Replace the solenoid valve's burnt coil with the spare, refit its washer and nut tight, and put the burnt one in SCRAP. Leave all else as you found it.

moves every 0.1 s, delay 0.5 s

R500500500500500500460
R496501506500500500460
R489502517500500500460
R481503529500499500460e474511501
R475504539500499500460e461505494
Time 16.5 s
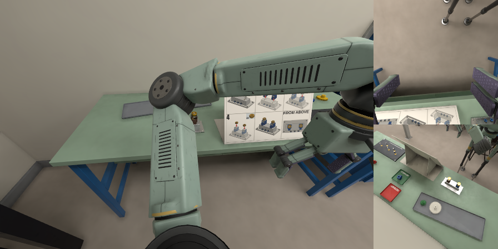C540 R567572293500600500400500501120e490543327

R471505546500499500460e453498487
R470505546500498500460e457499486
R470505546501498500460e464504488
R469506547501498501466e467501486
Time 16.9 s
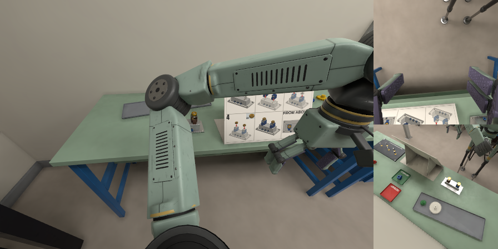C540 R563573300500600500400500501102e484546328

R470505547501498501500e473502488
R471504546501498500500e477498487
R471505546500498500500e481496487
R469505547501498500500e485501491
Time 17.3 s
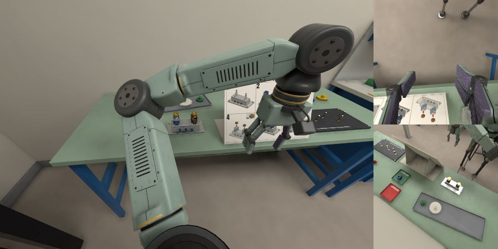C540 R550575319501600500400501498065e466547323

R470505547501498500500
R471505546501498500500
R471506546501498501500e496497496
R471505546501498501500e498492495
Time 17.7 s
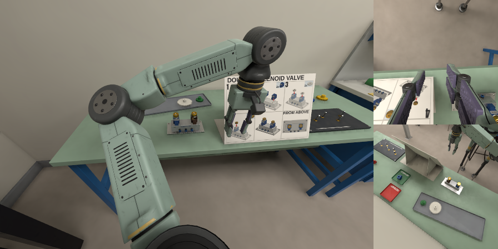C540 R539577337500600499400500496040e457547318

R471504547e502497500
R472505546501499500500
R475505541501498500500
R482504530
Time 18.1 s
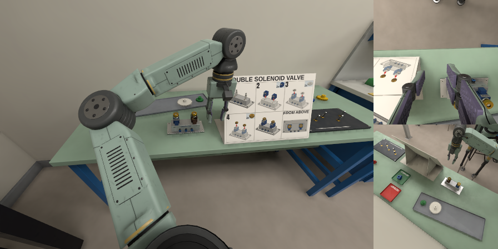C540 R526579357501600499400501493040e452550316

R490502518
R497500507
hold
R501499500
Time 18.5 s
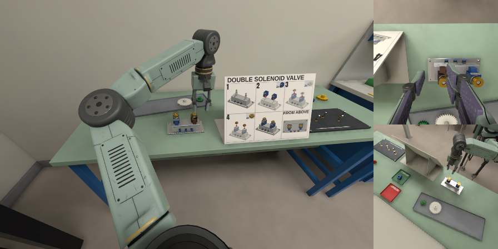C540 R512582379501600499400500490040e453549317

hold
R501500500
R501500499 B501500500
R500500498 B502500500
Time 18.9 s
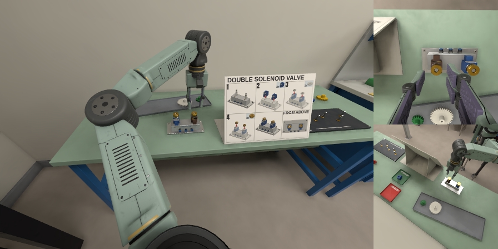C540 R509582384500600500401500490040e454550318

R499500498 B503500500
R500500497 B503499500
R500500495 B504499500
R500500494 B505499500
R499500495 B506500500
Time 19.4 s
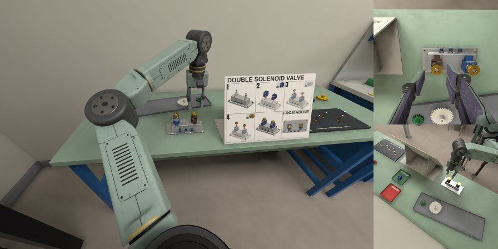C540 R509582383500600500401500490040e454550318

R499500494 B507500500
R499500492 B507499500
R499501492 B508498500
R499500491 B509499500
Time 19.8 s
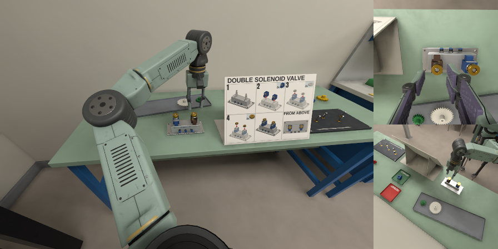C540 R509582382500600500401500490040e453550317

R498500491 B510499500
R498500490 B510499500
R499500489 B511499500
R499500489 B511498500
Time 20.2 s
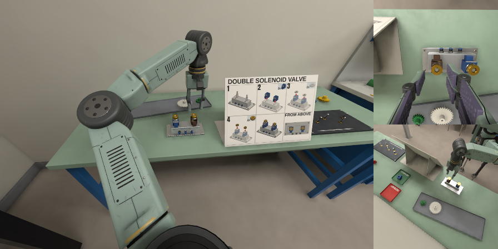C540 R508582379500600500401500490040e450550316

R498500488 B512498500
R498500487 B513498500
R498500487 B514499500
R498501487 B514499500
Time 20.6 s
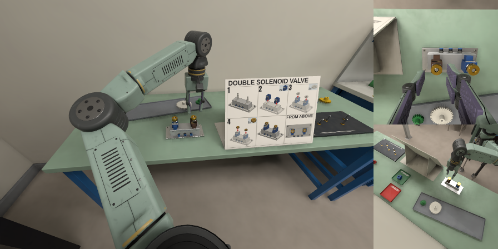C540 R508582374500600500401500490040e447550314

R498500485 B514498500
R498500485 B515498500
R498500485 B515498500
R498500485 B516498500
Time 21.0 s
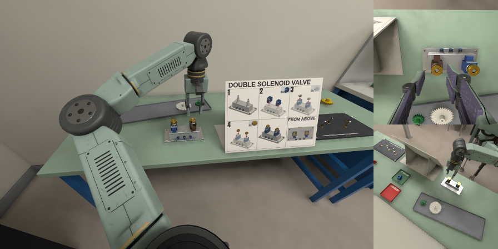C540 R507582369500600501401500490040e444550311

R498500484 B516498500
R498500484 B517498500
R497500484 B516498500
R497499483 B517498500
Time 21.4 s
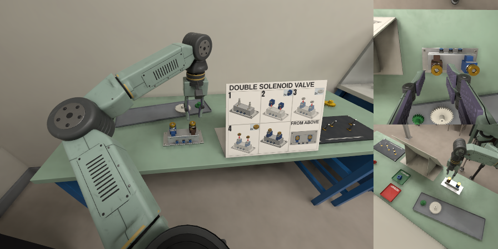C540 R506582363500600501401500490040e440550308

R498500483 B517498500
R498500483 B518498500
R498501483 B518498500
R497500483 B517498500
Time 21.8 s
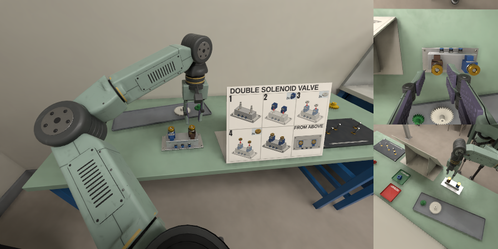C540 R505582357500600500401500490040e438550304

R498499482 B517498500
R498500482 B517497500
R498501483 B517497500
R497500483e493498489 B518498500
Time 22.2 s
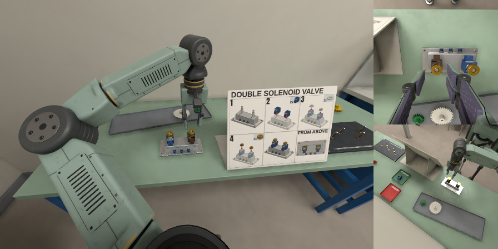C540 R504582349500600501401500490040e433550300

R497500483e494497489 B518498500
R497500484 B517498500
R498500483 B517498500
R498500484 B517498500
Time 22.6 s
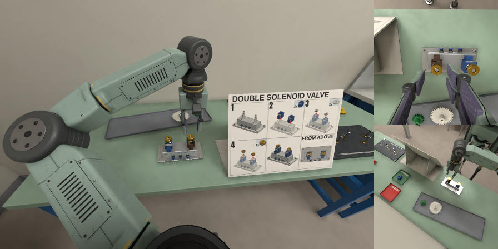C540 R503582341500600501401500490040e430551296

R498500484 B516498500
R498499484 B516498500
R498500485 B515498500
R498501485 B515498500
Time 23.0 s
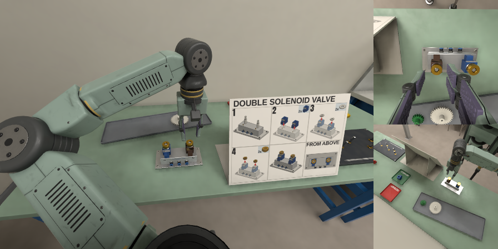C540 R502582334500600501401500490040e427550292

R498500485 B515498500
R498500486 B514498500
R498500487 B514499500
R498500487 B513499500
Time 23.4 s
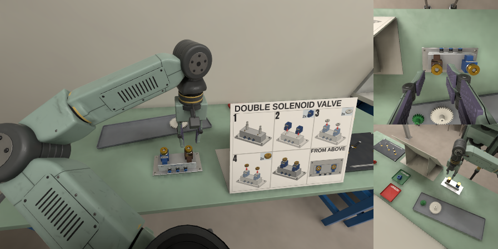C540 R501582328500600501401500490040e425551288

R498500488 B513499501
R499500488e497498492 B512498501
R498499488 B511498500
R498500490 B510498499
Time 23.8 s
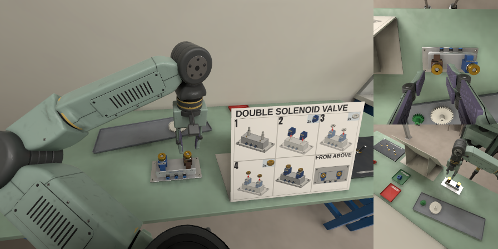C540 R501582321500600500401500490040e423551285

R499500490 B510499500
R499500491 B510499500
R499500492 B509499500
R499500492 B508499500
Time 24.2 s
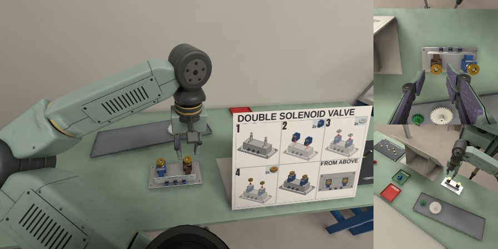C540 R500582315500600500401500490040e421551281

R499500493 B507499500
R499500494 B506499500
R499500495 B505500500
R499500495 B505500500
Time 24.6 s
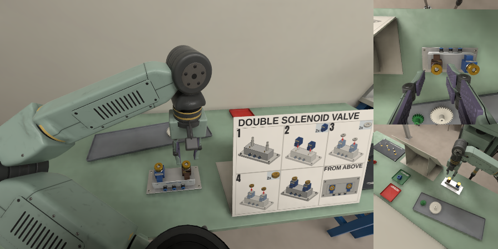C540 R499582311500600500401500490040e420552279

R499500496 B504500500
R500500497 B503499500
R500500498 B502499500
hold
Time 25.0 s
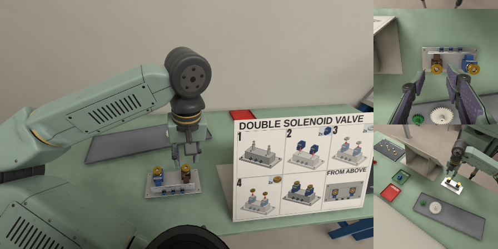C540 R499582308500600500401500490040e420552277

R500500499
hold
hold
hold
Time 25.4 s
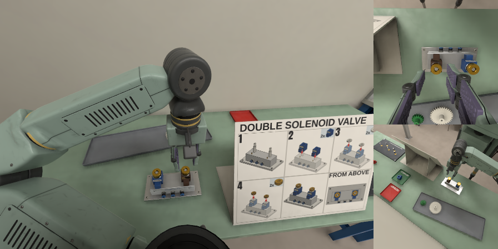C540 R498582306500600500401500490040e419552276

R500506501500510500496e499498495
R499513503500520500500e498496490
R498520503500529500500e497502493
R498522503500532500500e496507496
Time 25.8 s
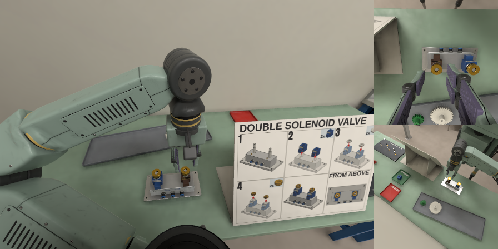C540 R498582306500600500401500490040e419552276

R499521502500529500500e497510500
R500516501500521500464e498507500
R500509500500511500500e499502499
hold
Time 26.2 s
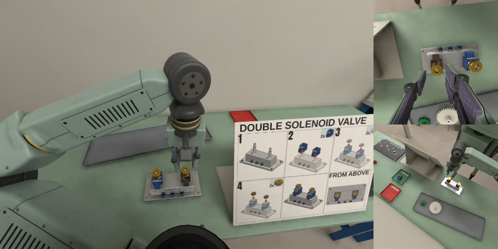C540 R498585307500600500400500505037e419551274

hold
R500500500500500500500
hold
hold
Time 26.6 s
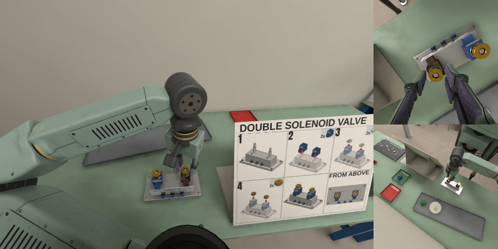C540 R498594308500600499411500546030e417555273

hold
hold
hold
R500500500500487500500
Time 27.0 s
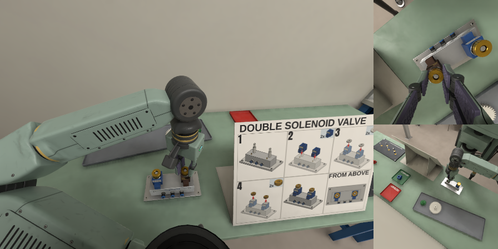C540 R498594308500600500412500547025e417555273

R500499500500472500500
R500499500500459500500e504471477
R500499500500452500500e505474479
R500499500500448500500e504485488
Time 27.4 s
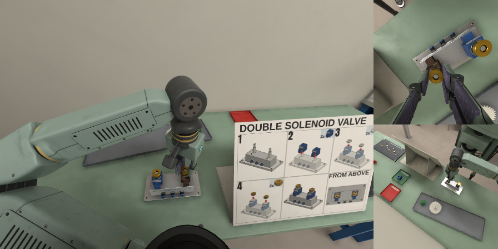C540 R498594308500600500412500547025e417555273

R500499500500447500500e501496497
R500499500500446500500e501498499
R500499500500447500500e501499500
R501499500500447500500e500501502
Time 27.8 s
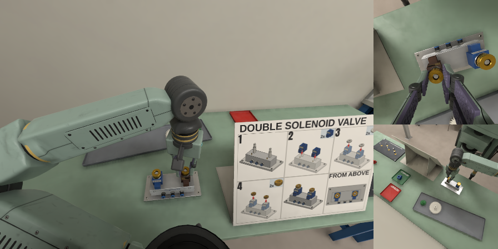C540 R498595308500600500401500512025e418548268

R501499500500447500500e500501502
R501499500500446500500e500502502
R501499500500447500500e501498500
R501499500500448500500e500499500
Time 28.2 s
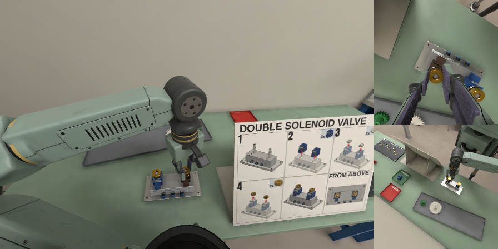C540 R498594308500600500421500438025e419544265

R501499500500447500500e501499500
R501499500500446500500e500500500
R501499501500446499500e500502502
R501499501501447499500e500501501
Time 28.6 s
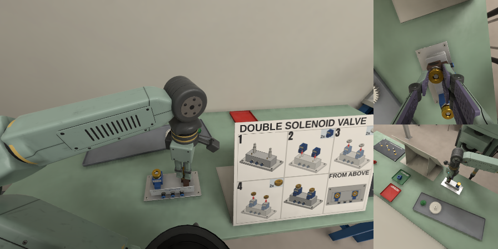C540 R498594308500600500499500400025e419544265

R501499501501446500500e500502502
R501499501501447500500e500499499
R501499501501449500500e501498499
R501499501501458500500e499502503
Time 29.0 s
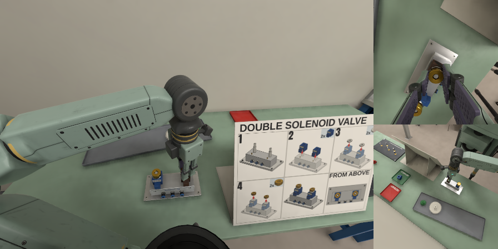C540 R498594307500600500571500430025e419544265

R501499502500472500515e498503503
R501499502500497500508
R501499501501521500500
R500500500501539500500
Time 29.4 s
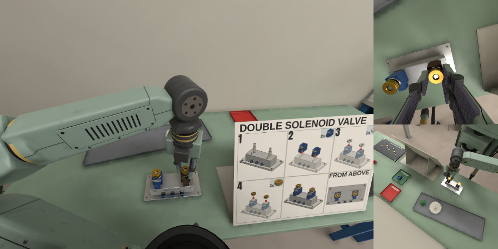C540 R498594307500600500600500492025e419544265

R499501500500549500500e496526519
R500501500499552500500e499509508
R501500500500553500500e500503503
R500500500500554500500e500500500
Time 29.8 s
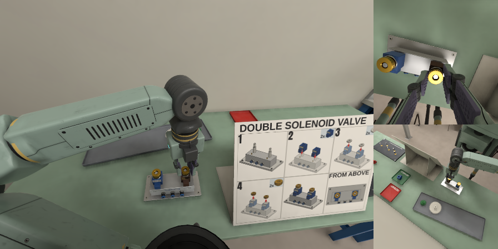C540 R498594308500600500597500526033e418547268

R500500500500553500500e500500500
R500500500500553500500e500500500
R500500500500554500500e500501501
R500500500500553500500e500499499
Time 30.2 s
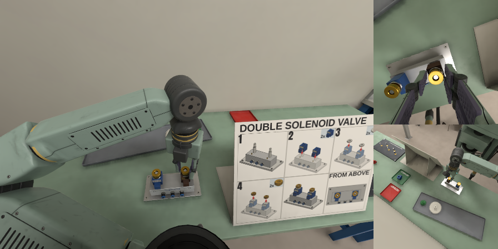C540 R498594308500600500590500456033e417554272

R500500500500553500500e500501501
R500500500500553500500e500500500
R500500500500554500500e500500500
R500500500500554500500e500500500
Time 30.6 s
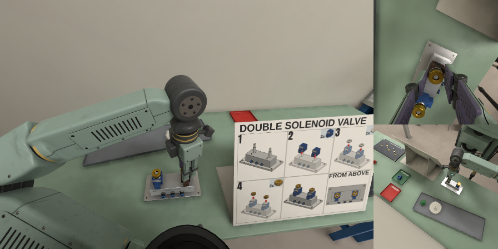C540 R498594308500600500540500408033e417554273

R500500500500553500500e500501501
R500500500500553500500e500498499
R500500500500553500500e500500501
R500500500500554500500e500500500
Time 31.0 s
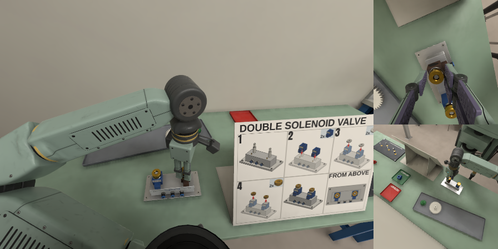C540 R498594308500600500463500407033e417554273

R500500500500552500500e500499499
R500500500500543501500e500499501
R500500500500529500489e501495497
R500500500500503500500
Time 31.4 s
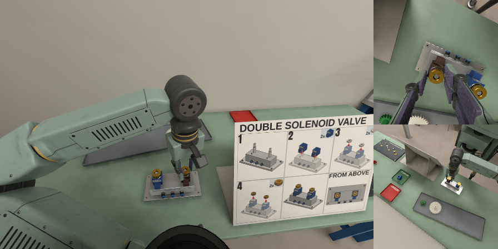C540 R498594308500600500404500471033e417554273

R499499500500478500500e503480483
R500500500500461500500
R500500500500451500500e504479483
R500500499500447500500e503489492
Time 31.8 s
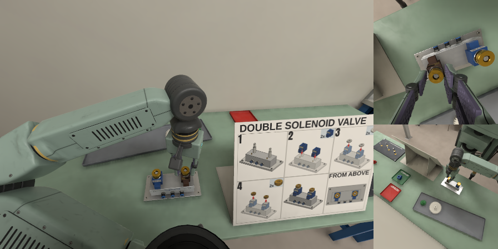C540 R498594308500600500406500533033e417554273

R500500499500448500500e500500499
R501500500500447500500e500499499
R501500500500447500500e500499500
R501500500500447500500e500499500
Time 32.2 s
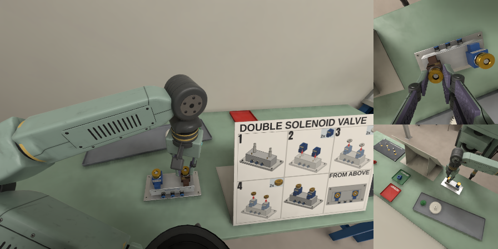C540 R498594308500600500400500502026e419544265

R501500500500447500500e500500501
R501500500500446500500e500502502
R501500500500447500500e499502501
R501500500500447499500e499503501
